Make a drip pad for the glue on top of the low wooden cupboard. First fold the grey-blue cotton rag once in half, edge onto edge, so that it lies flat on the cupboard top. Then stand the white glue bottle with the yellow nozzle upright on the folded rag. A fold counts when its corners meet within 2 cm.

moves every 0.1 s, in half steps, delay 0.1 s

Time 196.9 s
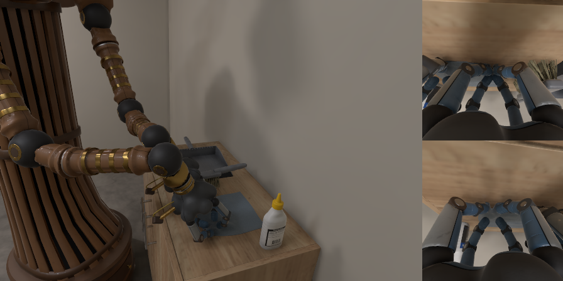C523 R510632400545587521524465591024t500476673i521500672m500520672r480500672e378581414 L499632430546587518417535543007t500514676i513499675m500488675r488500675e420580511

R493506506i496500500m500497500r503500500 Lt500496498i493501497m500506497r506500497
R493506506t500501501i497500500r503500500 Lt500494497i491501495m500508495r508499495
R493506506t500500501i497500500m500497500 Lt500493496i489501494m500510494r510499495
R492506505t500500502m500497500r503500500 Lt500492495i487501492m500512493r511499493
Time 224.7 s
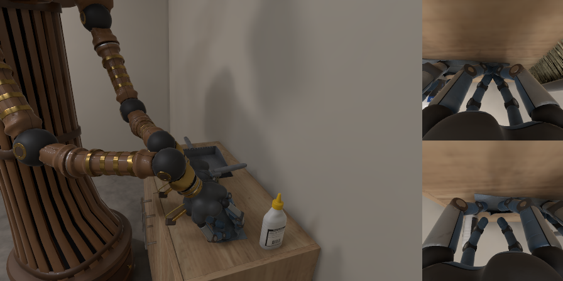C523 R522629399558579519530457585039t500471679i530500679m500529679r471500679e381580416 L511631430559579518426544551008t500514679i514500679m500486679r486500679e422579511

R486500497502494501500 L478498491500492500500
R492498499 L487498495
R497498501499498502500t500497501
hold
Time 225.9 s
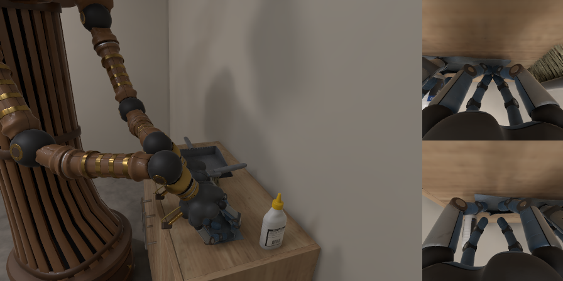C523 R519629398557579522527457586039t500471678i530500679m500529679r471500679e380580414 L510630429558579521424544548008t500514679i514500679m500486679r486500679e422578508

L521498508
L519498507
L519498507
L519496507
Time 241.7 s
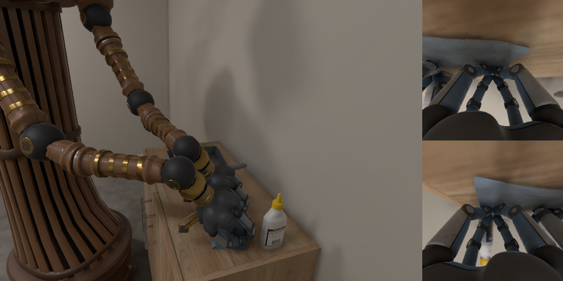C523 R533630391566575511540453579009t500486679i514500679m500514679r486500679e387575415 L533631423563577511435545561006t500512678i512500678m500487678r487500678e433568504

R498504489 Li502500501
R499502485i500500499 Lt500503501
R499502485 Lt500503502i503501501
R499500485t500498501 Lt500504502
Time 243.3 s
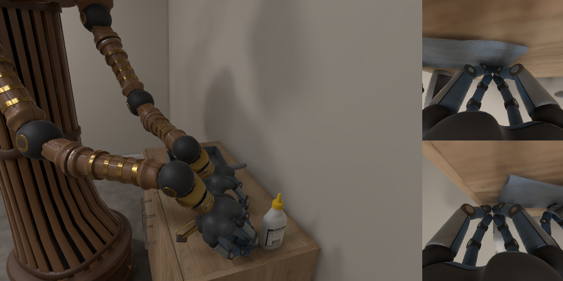C523 R533626379566575510541453578012t500483680i515498679m500514679r486500679e389571410 L533631423563577510435545561008t500513678i513500679m500486679r486500679e433568504

R465486536499500502500 Li505501502
R469492531t500501499
R479494522501500503500 Lt500507504
hold
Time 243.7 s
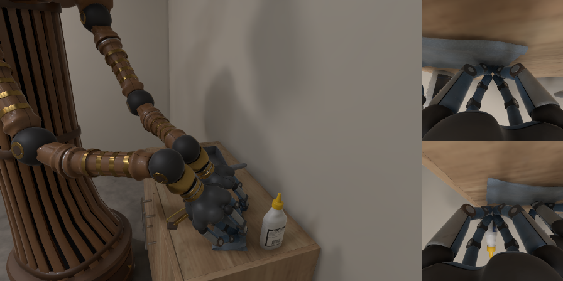C523 R526624386565575510542454578010t500485679i514500679m500514679r486500679e382578413 L533631423563577510435546561008t500513678i513500678m500486679r486500679e433568504

R499498504 Lt500508504i505501503
hold
hold
hold
R493486502 L498494506
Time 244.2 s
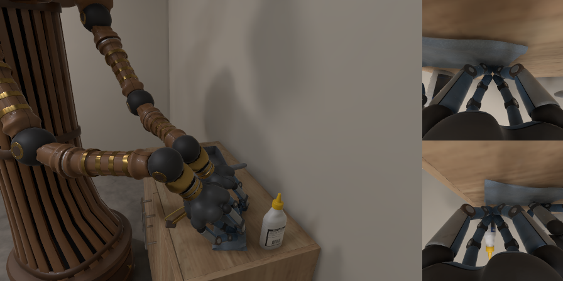C523 R525624386564576511542454578009t500486679i514500679m500514679r486500679e381579414 L533631423563577510435545561008t500514679i514500679m500486679r486500679e433568504

R485472501 L498478506i506500502
R472452500 L494462504
R465436502 L489450502t500498499i498499499
R467426502496498499500 L477436500t500494497i496499498
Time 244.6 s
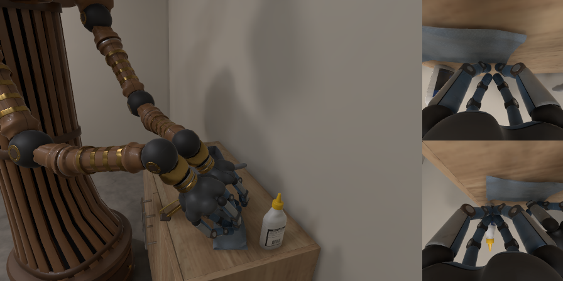C523 R521616386564576510542454578009t500486679i514500679m500514679r486500679e379580414 L532625423563577510435545561015t500521682i519501681m500486679r486500679e433569505

R474424505490496498500 L465426502t500494497
R489428511483494500500 L460424508501502498500t500496498e499510513
R507432520477492500500 L462428520501504498500
R520436525471492498500 L471436542501508498500i499500500
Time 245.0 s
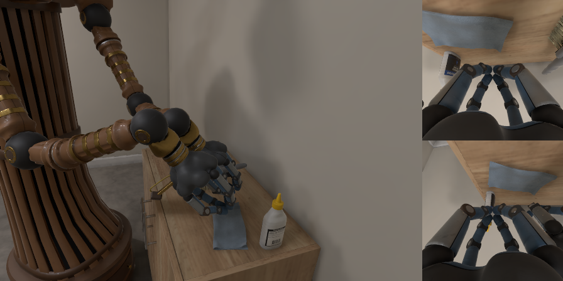C523 R517600387565576505539461584009t500486679i514500679m500514679r486500679e377582413 L525609424564576509437546562009t500515679i515500679m500486679r486500679e431572508

R526438527467492496500 L478448564501512498500
R527438525467490496500 L484456582500516496500
R525440524467490496500 L487460591500520494500
R523444524469492497500 L487462596502520494500
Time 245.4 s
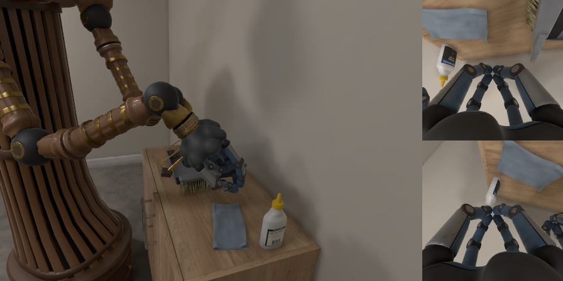C523 R523587391567574491532482593009t500486679i514500679m500514679r486500679e381579413 L520598438566575500445548569009t500514679i514500679m500486679r486500679e427581521

R519452522473494498500 L487462596502520494500
R513466516482496497500 L490464595500520494500
R507478509488496498500 L490464595500518494500
R502490505 L488464594500518496500
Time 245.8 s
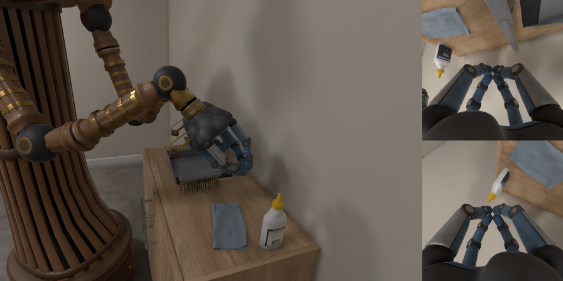C523 R527577395569570481527499596009t500486679i514500679m500514679r486500679e385576413 L518589459569572489460550576009t500514679i514500679m500486679r486500679e417591536

R499496502 L488462594500520496500
L490462595500520494500
L490464593500520494500
L489466586500518496500
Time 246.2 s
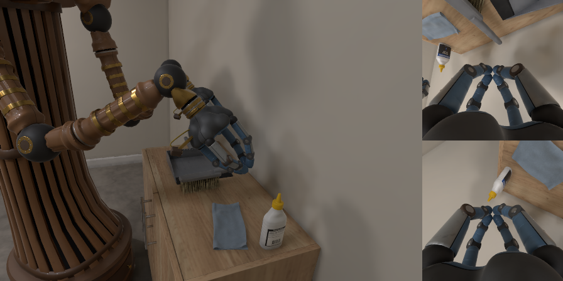C523 R527577395569570481526500596009t500486679i514500679m500514679r486500679e386575413 L515581479569569478474552581009t500514679i514500679m500486679r486500679e407597547

L491470576501516496500
L494478555501512498500
L495486535501506498500
L498494516501502498500
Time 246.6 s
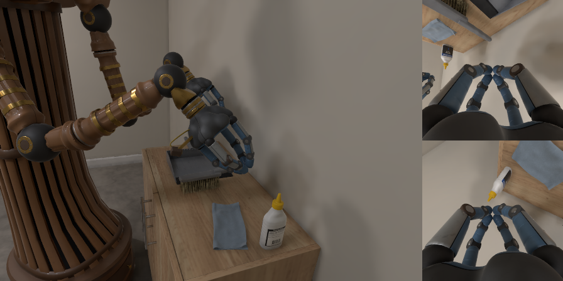C523 R527577395569570481526500596009t500486679i514500679m500514679r486500679e386575413 L514575493568567470485553584009t500514679i514500679m500486679r486500679e401599553

hold
L498498499
hold
hold
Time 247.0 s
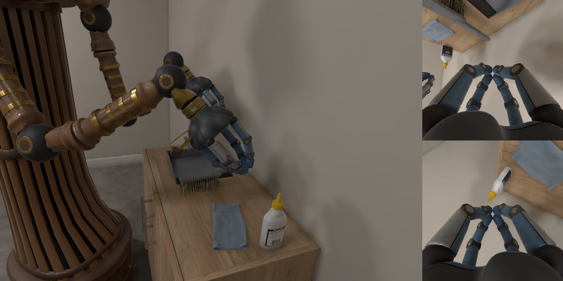C523 R527577395569570481526500596009t500486679i514500679m500514679r486500679e386575413 L514575494568567470485552584009t500514679i514500679m500486679r486500679e401599553

hold
L496498500
hold
hold
R498498499 L498498499
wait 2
R496506499504502501500t500495500i506500499m500506500r494500500 L501504487499498502500
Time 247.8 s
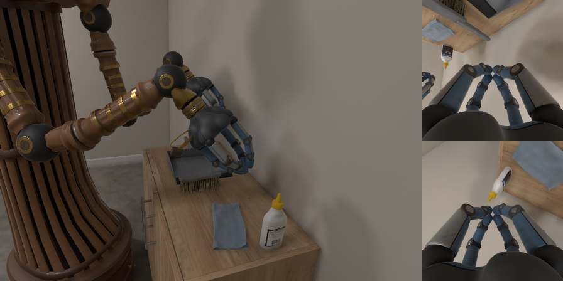C523 R527577395569570481526500596009t500486679i514500679m500514679r486500679e386575413 L514575494568567470485552584009t500514679i514500679m500486679r486500679e401599553

R495514496508502501500t500489500i511500499m500511500r488500500 L502510471499494502500
R494524493513504501500t500486500i515500500m500515500r485500500 L506518451501488503500
R492534493516504502500t500489500 L509524433501484503500
R493540491520506503500 L512530419500480504500
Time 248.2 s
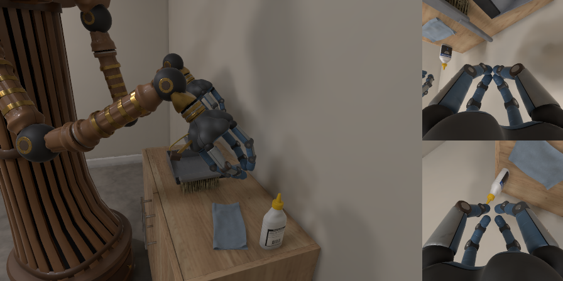C523 R527580394568571484529495596027t500476679i522500678m500523678r477500678e385576413 L515577488568568473480552583009t500514679i514500679m500486679r486500679e403598551

R493540489523506502500 L513534411500478504500
R493540491523506502500 L512536406500478504500
R491542490523506502500r499500500 L511536408500478504500
R490544492525506503500 L511534408500478504500
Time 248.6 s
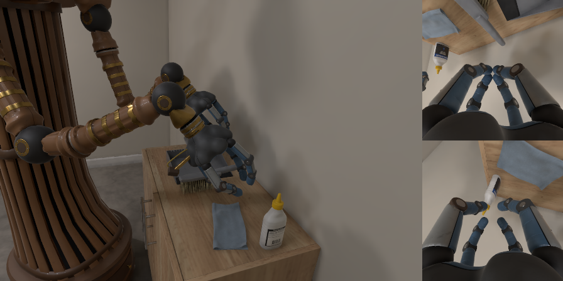C523 R526590392566575493533479592040t500470679i529500679m500530679r471500679e384577413 L518585469569571485465551579009t500514679i514500679m500486679r486500679e412595543

R490544492525506503500 L513534409500480504500
R491542490522506504500 L513536409500480506500e556456438
R493544491520506503500 L513536409500478506500
R496544494516506502500 L515536409500480506500
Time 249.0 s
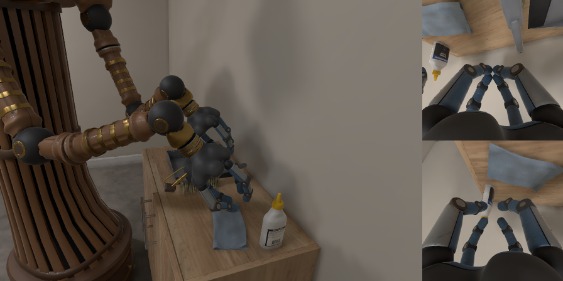C523 R524600391564577504538464585040t500470679i529500679m500530679r470500679e382578413 L521594448568574498450548572009t500514679i514500679m500486679r486500679e423587530

R495546496512504502500 L514538411500482506500
R498544499507502503500 L515542427499484504500
R499546502505502504500 L517550444499488504500
R500546504 L520560465497494503500
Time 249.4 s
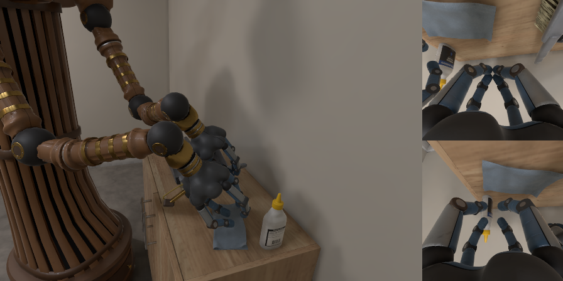C523 R524611389562578510542456580040t500470679i529500679m500530679r470500679e382578413 L525603429565576509438546564009t500514679i514500679m500486679r486500679e431574512

R503546503499500502500 L521566478497498501500
R503542503499500502500 L521568489
R500534504 L520564493
R499526504 L515548499
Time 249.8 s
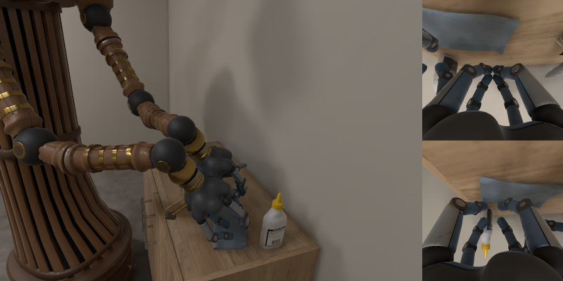C523 R524622389561579510543456579040t500470679i529500679m500530679r470500679e382578414 L530618422563576512435545561009t500514679i514500679m500486679r486500679e433568505

R499518504499500502500 L506532502
R499514502 L501524503
R499512502 L501520503
R499512504 L501518503
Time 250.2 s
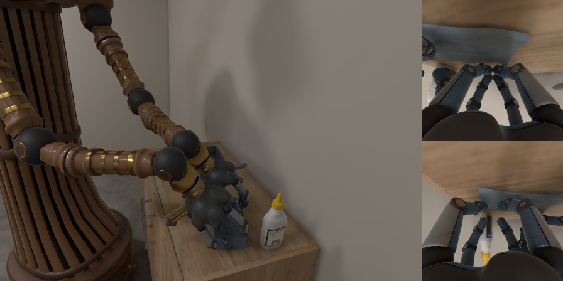C523 R524627390560579510543457579040t500470679i529500679m500530679r470500679e382578415 L533627422563577511435545561009t500514679i514500679m500486679r486500679e433567504

R499510504 L499516502
L500512506
R499504504 L499506513
Rt500498501i501500500 L500502517
